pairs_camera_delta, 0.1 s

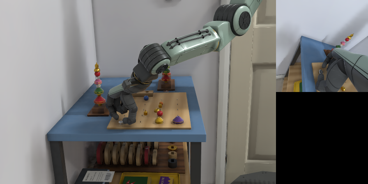R -54 97 1004, -1 94 33, -69 -25 68, 13, tips 22 34 129, 23 78 131, 8 53 89, -13 49 79. Base. Camera 1155, -4 -96 -29

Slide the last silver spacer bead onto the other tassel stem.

position x=+0 y=+5 z=+1 rotation rx=+0.0 ry=+0.0 rz=+0.1 thumb thumb_x=+0 thumb_y=+0 thumb_z=+0 index index_x=+0 index_y=+0 index_z=+0 middle middle_x=+0 middle_y=+0 middle_z=+0 ring ring_x=+0 ring_y=+0 ring_z=-1 | base forward=+0 left=+0 turn_left=+0.0
